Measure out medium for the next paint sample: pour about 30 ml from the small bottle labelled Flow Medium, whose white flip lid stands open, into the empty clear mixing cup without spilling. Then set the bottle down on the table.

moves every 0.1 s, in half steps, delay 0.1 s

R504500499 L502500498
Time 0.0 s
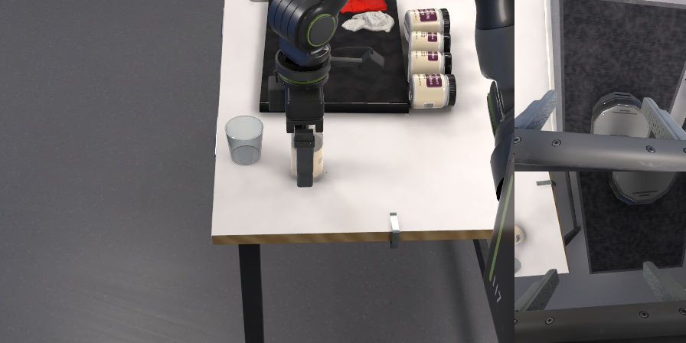C542 R511696473500600500499500400110e559592499 L435758324500600500501500600110e508712317

hold
R502504502500496502500
R501506506500492502500 L504502499
R500510510501488504500
R498514514501482506500
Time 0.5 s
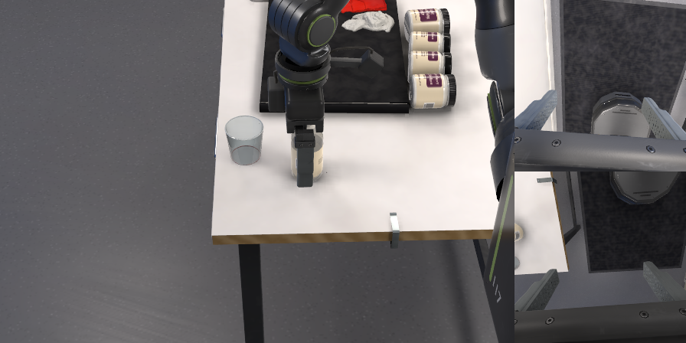C542 R511696474499600500502500400110e560593500 L435758324500600500501500600110e508712317

R497520519503476506500
R493524523503472508500
R490526526503468510500
R488530530506464513500
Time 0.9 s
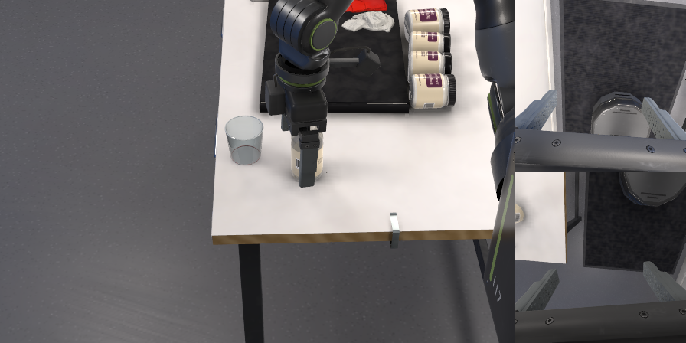C542 R509700478495600500520501402110e561599506 L435758324500600500501500600110e508712317

R489534532508462515500
R489538534508458515500
R485540537511456517500
R486542539515456518500
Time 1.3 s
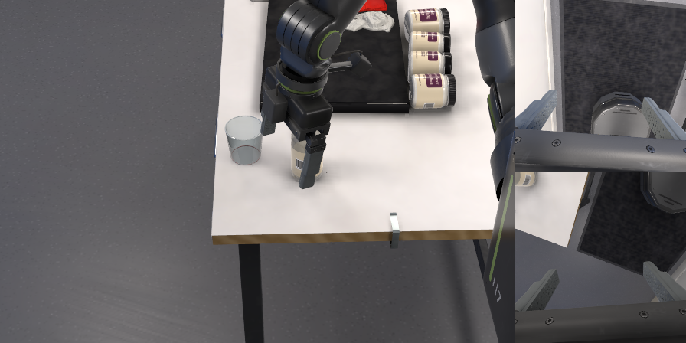C542 R505708485484599502547509412110e566613516 L435758324500600500501500600110e508712317

R486544541519456519500
R488546542521456521500e537586533
R490548542525458520500e553602530
R494548543529460520500e554602520
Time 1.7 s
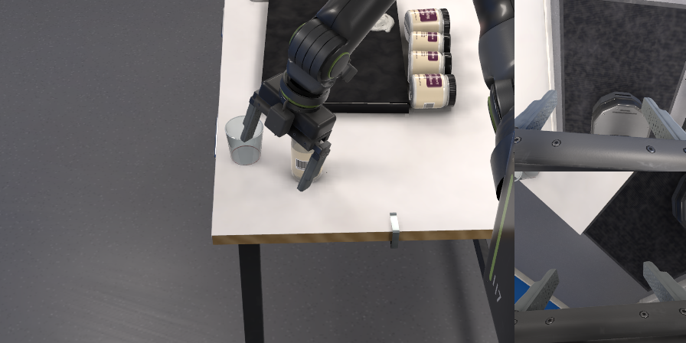C542 R501718494468595506571528436110e573630524 L435758324500600500501500600110e508712317

R496546543533460519500e554600512
R500546542535464519500e559602505
R506544542539468518500e564606494
R512542541543470516500e565606486
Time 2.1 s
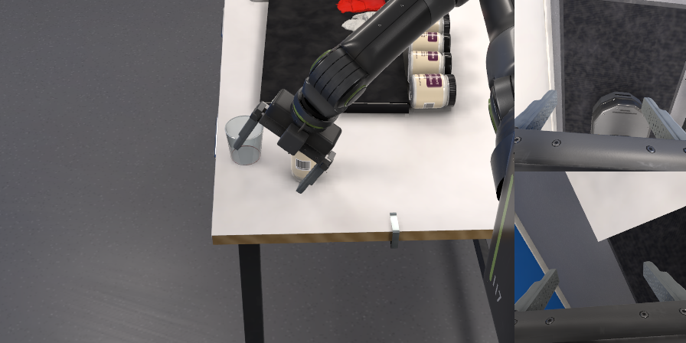C542 R499729504452586516580551469110e585652527 L435758324500600500501500600110e508712317

R516540540546474513500e565604476
R522536537548480509500
R527532534550484507500
R533528531551486502500
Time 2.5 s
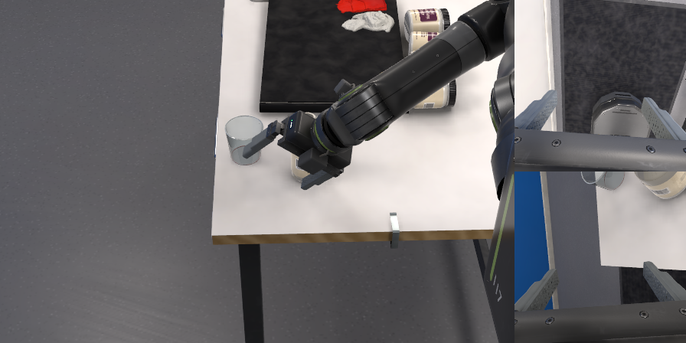C542 R503738514439573532578563505110e600674522 L435758324500600500501500600110e508712317

R538526527550490498500
R542522522548492497500
R545518517548496495500
R546516513545498491500
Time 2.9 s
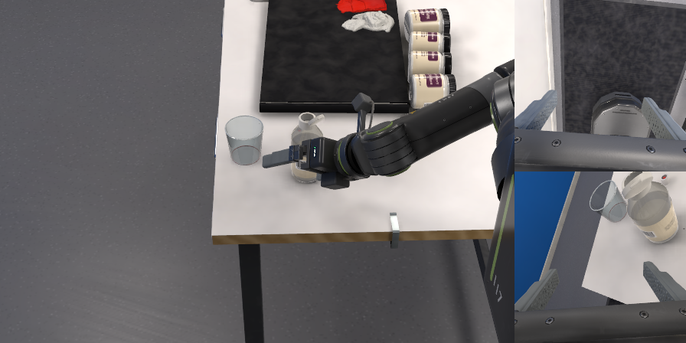C542 R510744520436557551576554535110e613692511 L435758324500600500501500600110e508712317

R546512509543500489500
R545508503541500488500
R546508499536502486500
R544506497534504487500
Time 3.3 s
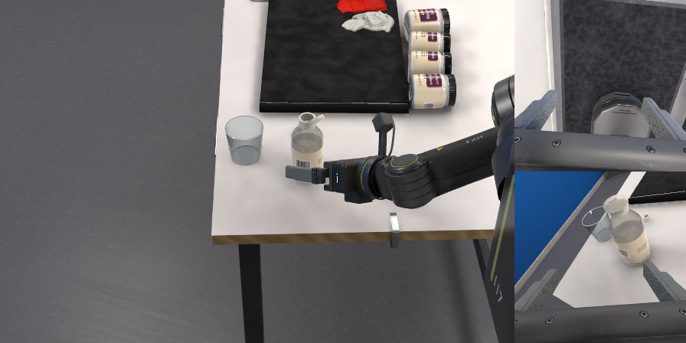C542 R520747522439543567580533551110e623703496 L435758324500600500501500600110e508712317

R538504494530504487500
R533502493526502488500
R529500494523502488500
R525500492517502491500
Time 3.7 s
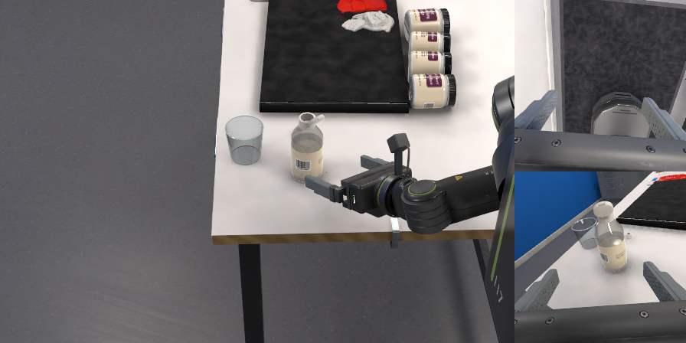C542 R529747522445532577583512554110e629710484 L435758324500600500501500600110e508712317

R519502493513502494500
R516502496509502495500
R510500497506502497500
hold
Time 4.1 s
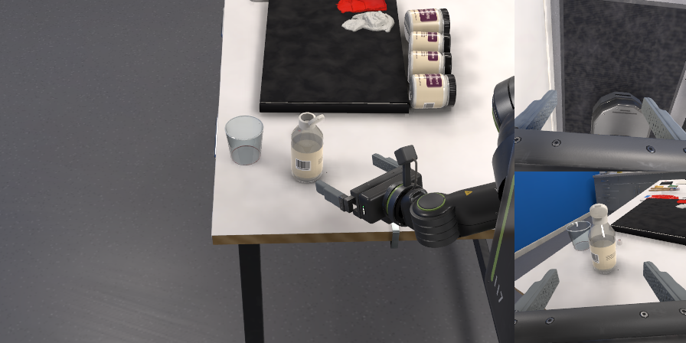C542 R533747521448526581584501554110e631712478 L435758324500600500501500600110e508712317

hold
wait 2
R504502497
hold
hold
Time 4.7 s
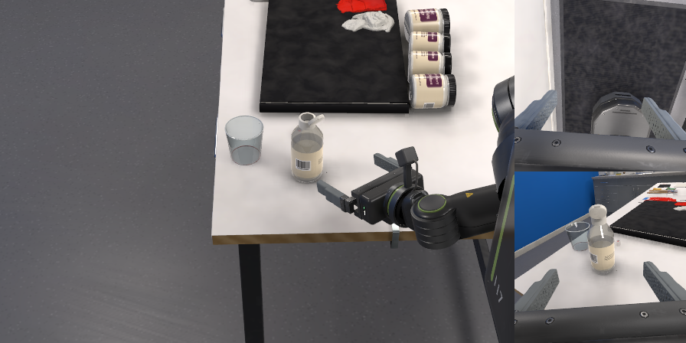C542 R533747520448526582584500554110e632712478 L435758324500600500501500600110e508712317

hold
R500502502
R497504509
R491508518
R487514524
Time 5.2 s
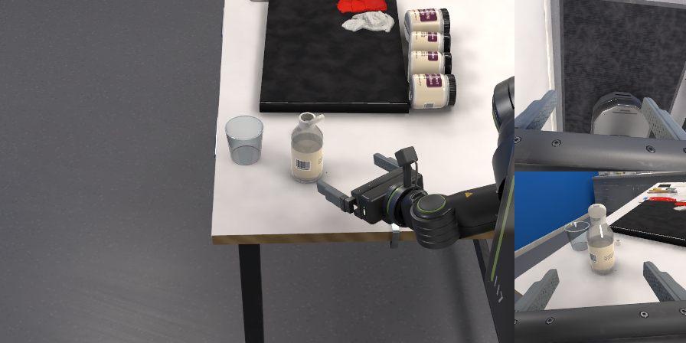C542 R533748521448526582584500554110e631712479 L435758324500600500501500600110e508712317

R482518531
R479518536
R476520540
R474520544
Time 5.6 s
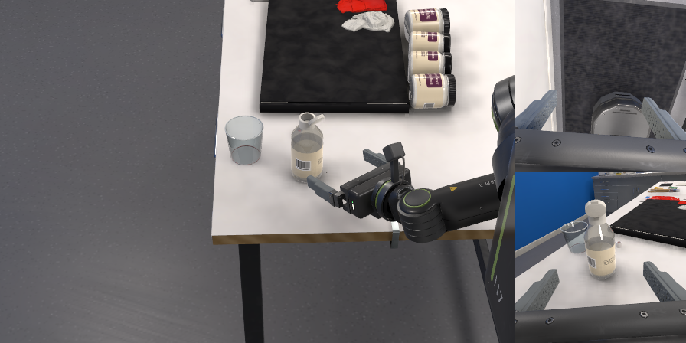C542 R529751529448526582584500554110e626712484 L435758324500600500501500600110e508712317

R473520547
R473520547
R472518545
R474516542
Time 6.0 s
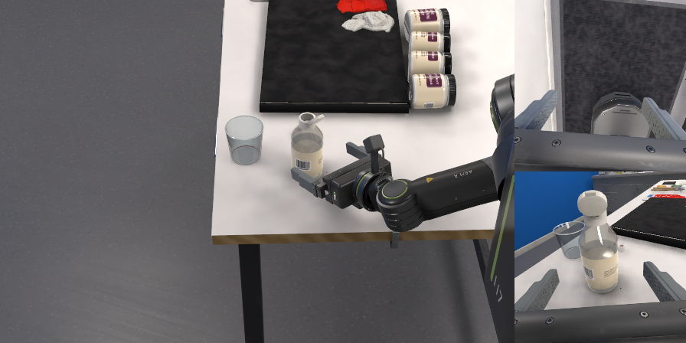C542 R522756539448526582584500554110e618713491 L435758324500600500501500600110e508712317

R476514540
R479514536
R482514529
R485510522
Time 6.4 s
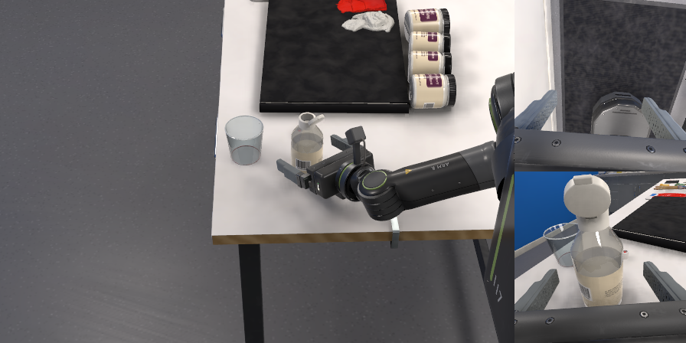C542 R516759549448526582584500554110e610714495 L435758324500600500501500600110e508712317

R491506518
R496504511
R499504504
hold
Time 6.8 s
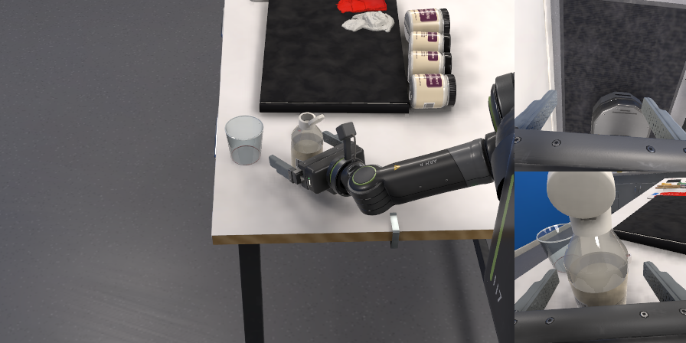C542 R513761553448526582584500554110e606714496 L435758324500600500501500600110e508712317

hold
R504500497500500500495
hold
hold
hold
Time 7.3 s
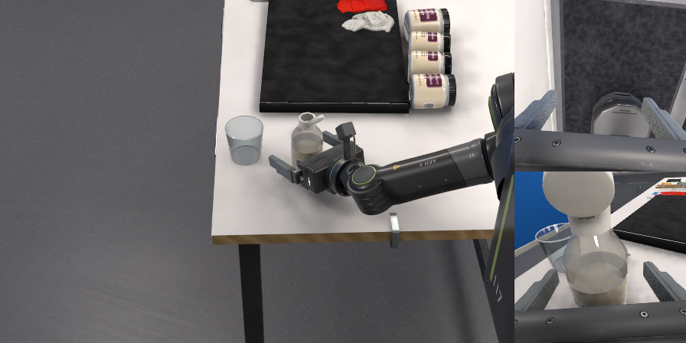C542 R513761553448526582584500554110e606714496 L435758324500600500501500600110e508712317

R502500498500500500495
hold
R502500498500500500495
hold
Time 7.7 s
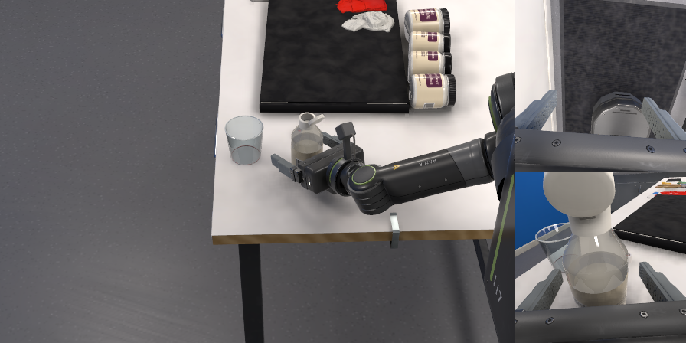C542 R513761553448526581584500554100e606714496 L435758324500600500501500600110e508712317

R502500498500500500495
hold
R502500500502500500495
hold
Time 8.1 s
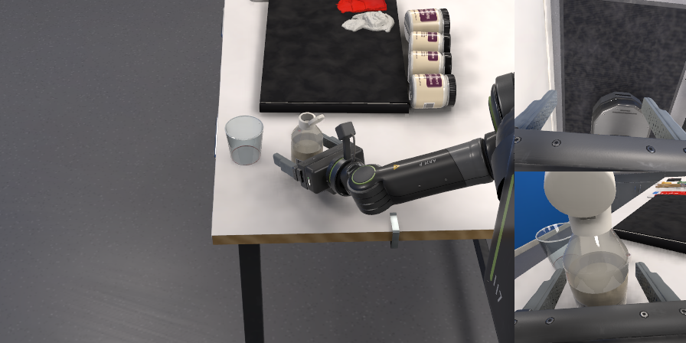C542 R513761553448526581584500554090e606714496 L435758324500600500501500600110e508712317

R502500498500500500495
hold
R502500498500500500495
hold
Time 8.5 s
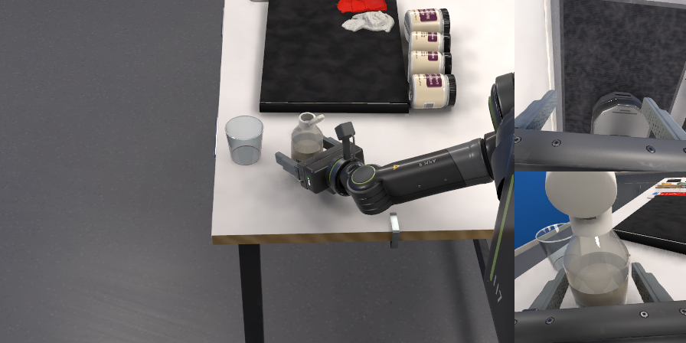C542 R513761553448526582584500554080e606714496 L435758324500600500501500600110e508712317

R502500498500500500495
hold
R502500500500500502495
hold
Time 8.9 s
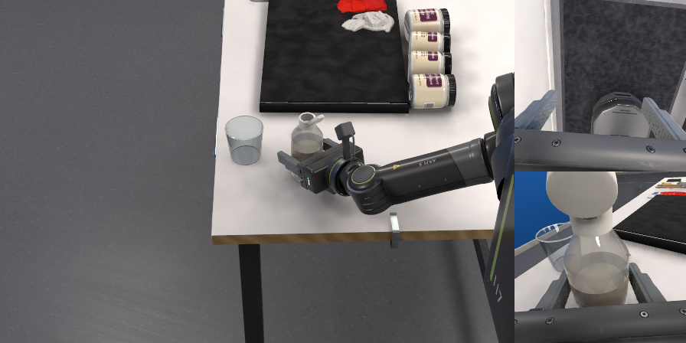C542 R513761553448526582584500554070e606714496 L435758324500600500501500600110e508712317

R502500498500500500495
hold
R502500498500500500495
hold
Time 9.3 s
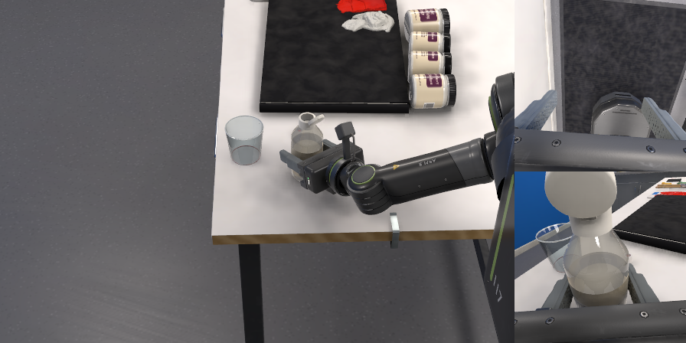C542 R513761553448526581584500554060e606714496 L435758324500600500501500600110e508712317

R504500497500500500495
hold
hold
R502500500
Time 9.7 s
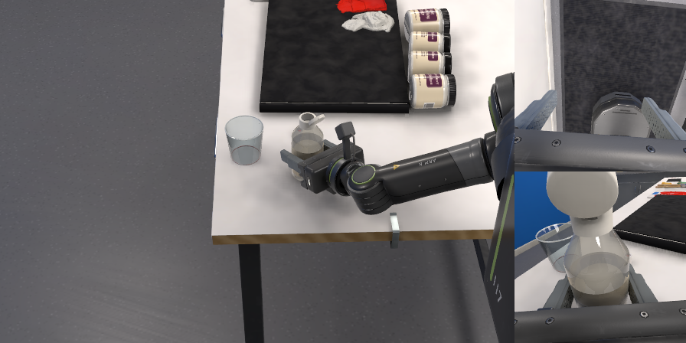C542 R513761553448526581584500554057e606714496 L435758324500600500501500600110e508712317

hold
hold
hold
R502498498
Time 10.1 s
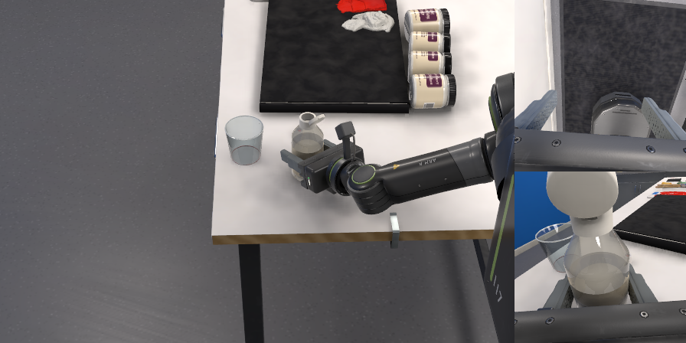C542 R513761553448526581584500554057e606714496 L435758324500600500501500600110e508712317

R502494498
R502488498
R502484498
R499482496
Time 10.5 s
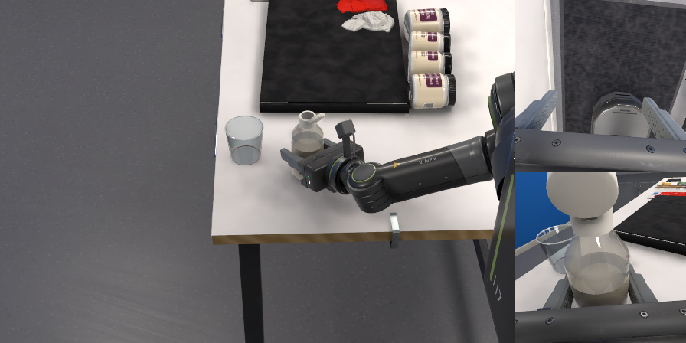C542 R513760553448526581584500554057e607713497 L435758324500600500501500600110e508712317

R499478496
R497476496
R493476497
R489476496498500498500
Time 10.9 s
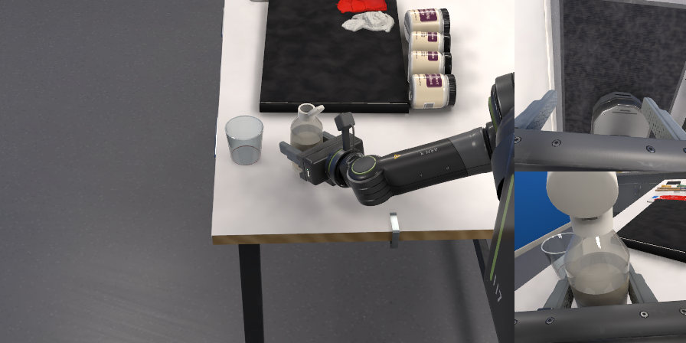C542 R513755553448526581584500554057e607711500 L435758324500600500501500600110e508712317

R489476496495500497500
R487478494493500497500
R487482492491500495500
R485484492491500493500
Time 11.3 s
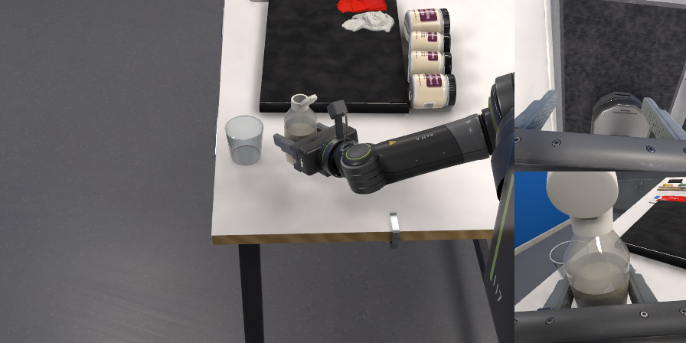C542 R510750552449530581584500554057e606707503 L435758324500600500501500600110e508712317

R484490490489500492500
R486496490487500492500
R484500490485500492500
R484502490482500491500
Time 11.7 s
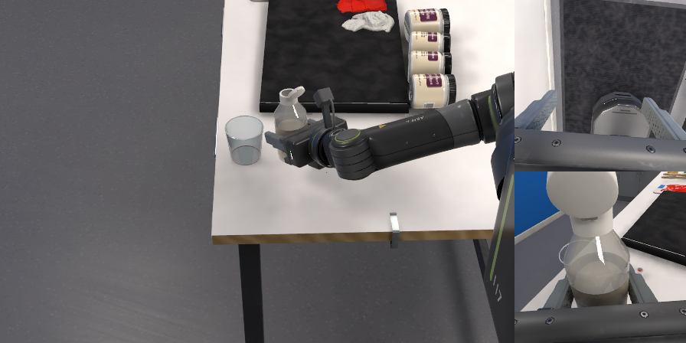C542 R506748551451540577584500554057e603703508 L435758324500600500501500600110e508712317

R484502490482500489500
R486502488482500489500
R486502488482500489500
R488504490480500487500
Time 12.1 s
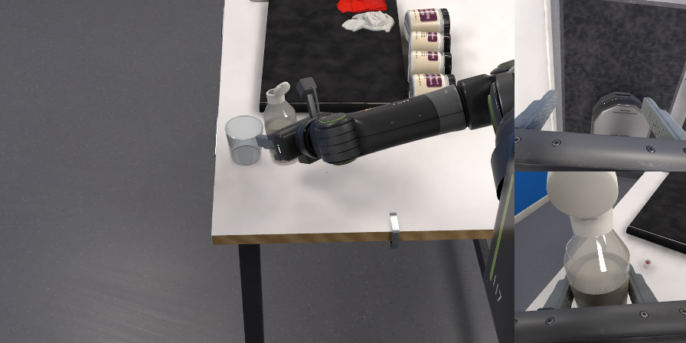C542 R502749549455554571585500553057e598700511 L435758324500600500501500600110e508712317

R491504491480500487500
R492506489478500487500
R493504491478500487500
R495504491478500485500
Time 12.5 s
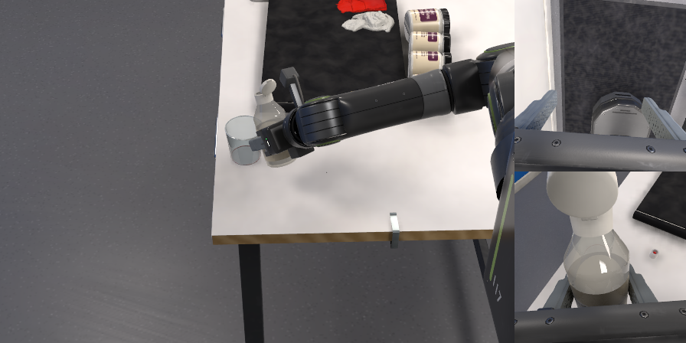C542 R499750547461569561585500553057e592696515 L435758324500600500501500600110e508712317

R497502490478500485500
R501504492478500487500
R503504491478500487500
R505504493480500487500
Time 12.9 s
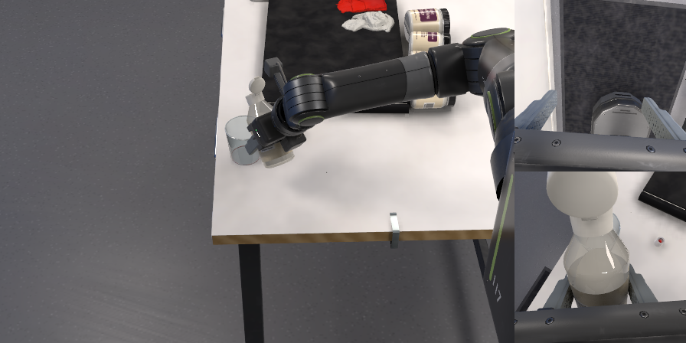C542 R498751546469582548585500553057e587692518 L435758324500600500501500600110e508712317

R505504493480500487500
R507504493480500487500
R507502493480500487500
R505504493482500489500
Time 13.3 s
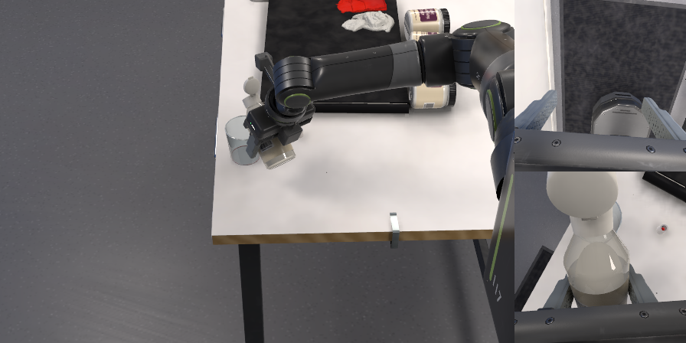C542 R499752545479592534585500553057e583689520 L435758324500600500501500600110e508712317

R505504493482500489500
R505504493482500489500
R503502493484500490500
R505502495487500492500
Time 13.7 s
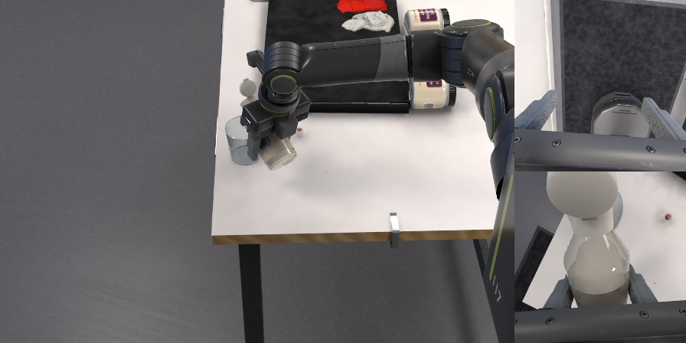C542 R499753544487597520585500553057e578689520 L435758324500600500501500600110e508712317

R505502495487500492500
R505500495489500492500
R505500495491500493500
R503500495491500495500
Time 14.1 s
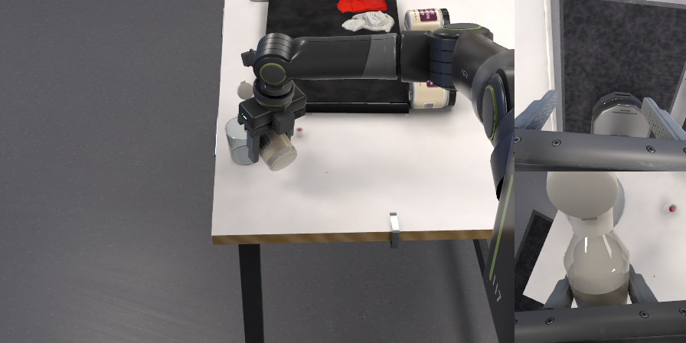C542 R500754543494599510584500554057e574690520 L435758324500600500501500600110e508712317

R503500495493500497500
R502500498495500497500
R503500495
hold
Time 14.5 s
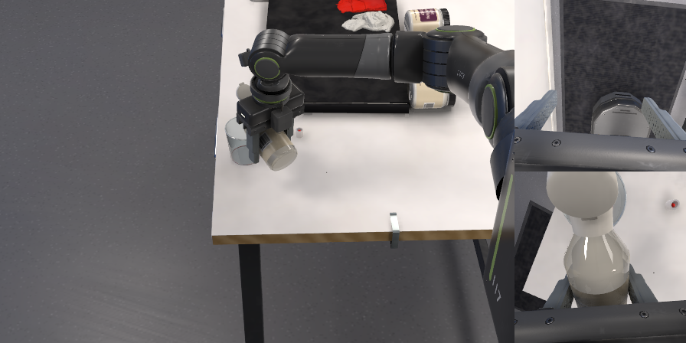C542 R500754543497600505584500554057e572691519 L435758324500600500501500600110e508712317

hold
hold
hold
hold
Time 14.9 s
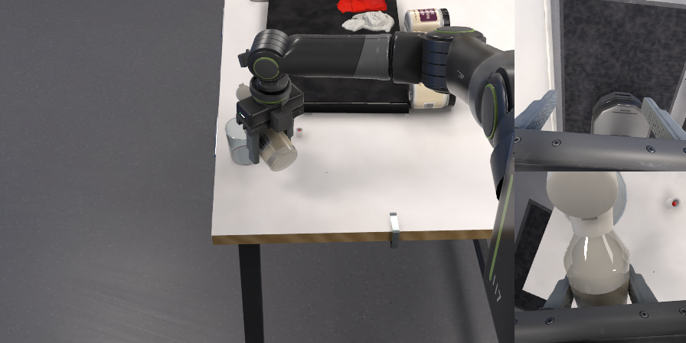C542 R500755542497600505584500554057e572691519 L435758324500600500501500600110e508712317

hold
hold
hold
hold
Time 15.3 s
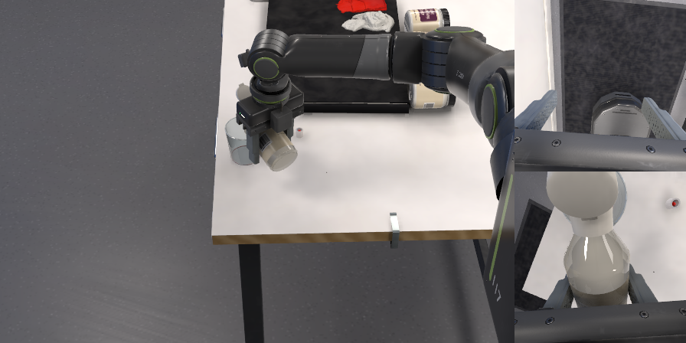C542 R500755542497600505584500554057e572691519 L435758324500600500501500600110e508712317

R502498498498500498500
R504498497495500497500
R504500497493500497500
hold
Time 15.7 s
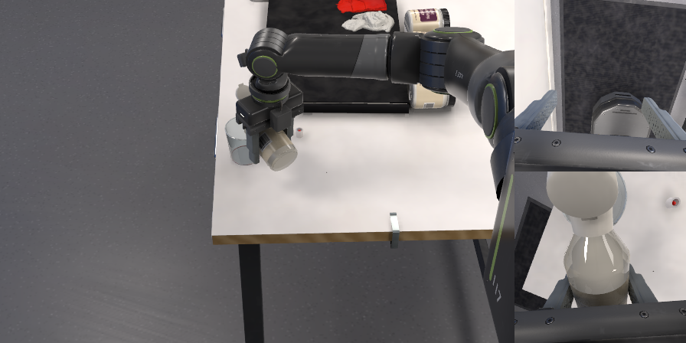C542 R500754542499600503584500554057e571691519 L435758324500600500501500600110e508712317

R503498495496500499500
R503498495495500497500
R503500495495500497500
R503500495495500497500
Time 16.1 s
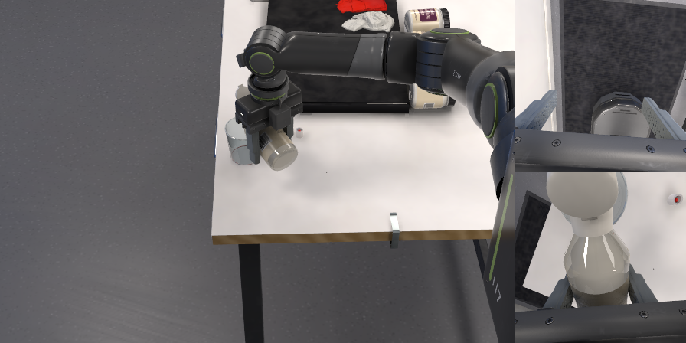C542 R500755542501600499584500554057e569692519 L435758324500600500501500600110e508712317

R504498497495500497500
R504498497496500499500
R504498497496500499500
R502496498497500496500
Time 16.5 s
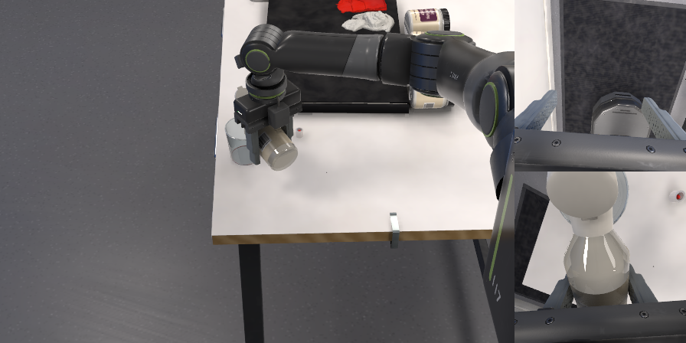C542 R500755542503600495584500554057e568692518 L435758324500600500501500600110e508712317

R501498496497500496500
R503498495498500498500
R504498497498500498500
R504498497498500498500
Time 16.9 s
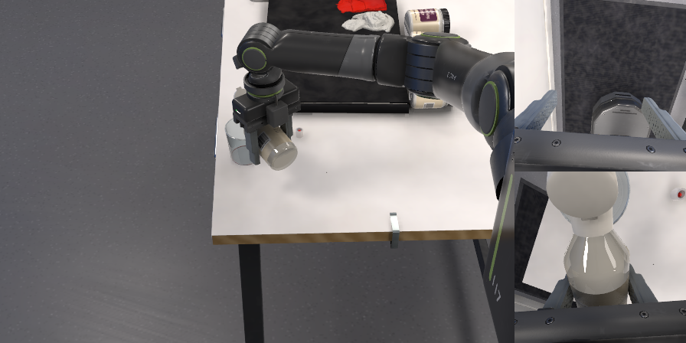C542 R500755541505600492584500554057e566692518 L435758324500600500501500600110e508712317

R502500498498500498500
R502500498498500500500
R502498498498500500500
R504498497498500498500
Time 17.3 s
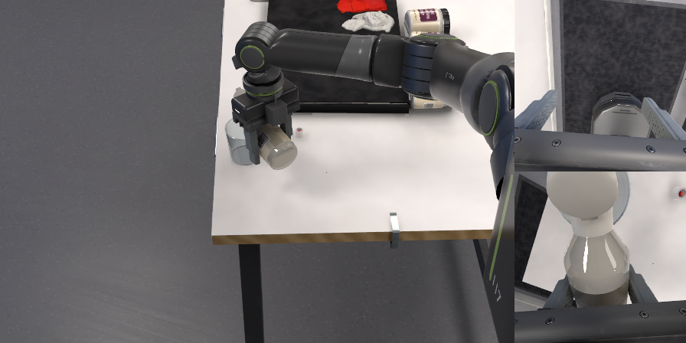C542 R500755542506599491584500554057e565693518 L435758324500600500501500600110e508712317

hold
hold
hold
R503498495
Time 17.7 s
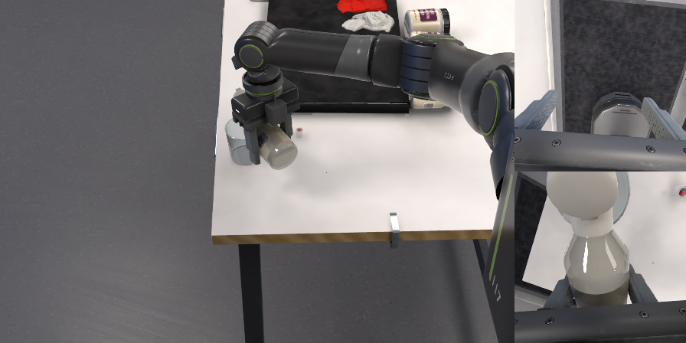C542 R501755542507599489584500554057e564693517 L435758324500600500501500600110e508712317

hold
hold
hold
hold
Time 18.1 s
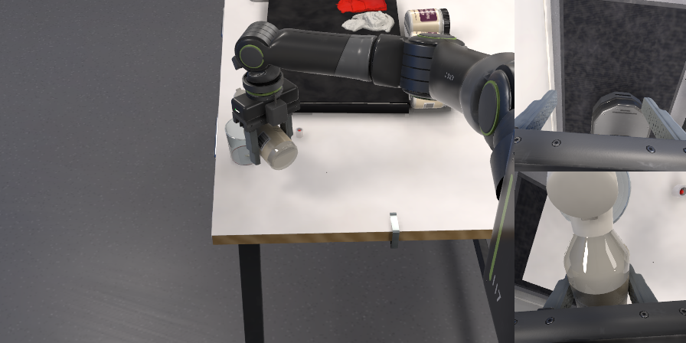C542 R501755541507599489584500554057e564693517 L435758324500600500501500600110e508712317

hold
hold
hold
hold
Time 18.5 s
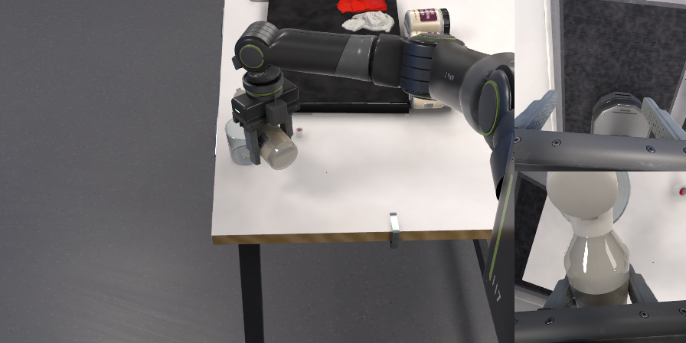C542 R501755541507599489584500554057e564693517 L435758324500600500501500600110e508712317

hold
hold
hold
hold
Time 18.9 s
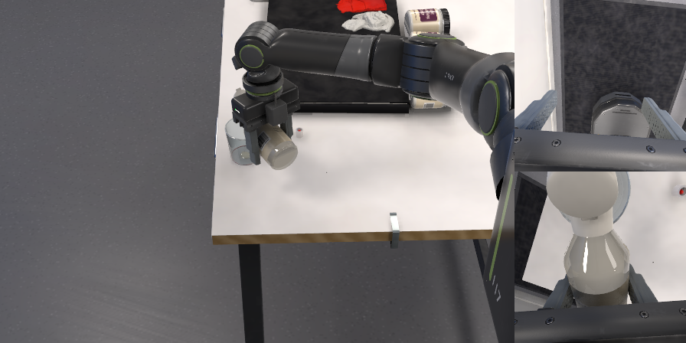C542 R501755541507599489584500554057e564693518 L435758324500600500501500600110e508712317

hold
hold
hold
hold
